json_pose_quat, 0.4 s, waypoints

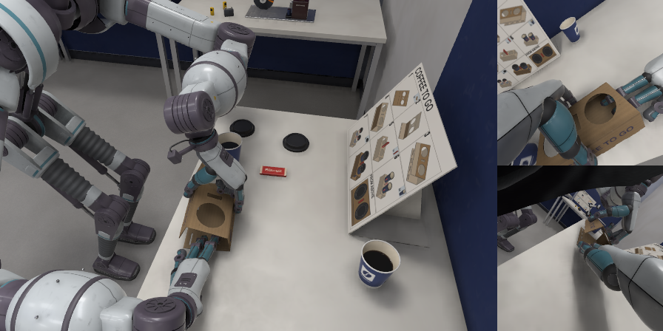R 617 -480 760, 13 22 -97, -4 98 21, 35, tips 72 128 92, 38 177 119, 6 190 125. L 599 -282 854, -31 -2 -95, -95 -7 31, 76, tips 22 10 151, 22 -120 155, 9 -54 93. Camera 792 -825 1521, -14 71 -69, 98 20 0
{"right": {"position": [0.617, -0.480, 0.760], "rotation": [0.069, -0.011, 0.992, 0.109], "gripper": 0.035, "thumb": [0.072, 0.128, 0.092], "index": [0.038, 0.177, 0.119], "middle": [0.006, 0.190, 0.125]}, "left": {"position": [0.599, -0.282, 0.854], "rotation": [0.115, 0.723, -0.672, -0.107], "gripper": 0.076, "thumb": [0.022, 0.010, 0.151], "index": [0.022, -0.120, 0.155], "middle": [0.009, -0.054, 0.093]}}

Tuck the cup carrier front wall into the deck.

{"right": {"position": [0.617, -0.481, 0.753], "rotation": [0.070, -0.009, 0.994, 0.087], "gripper": 0.021, "index": [0.036, 0.167, 0.129], "middle": [0.006, 0.188, 0.128]}, "left": {"position": [0.596, -0.284, 0.855], "rotation": [0.017, 0.733, -0.680, -0.016], "gripper": 0.065, "thumb": [0.021, 0.001, 0.154], "index": [0.023, -0.107, 0.158]}}
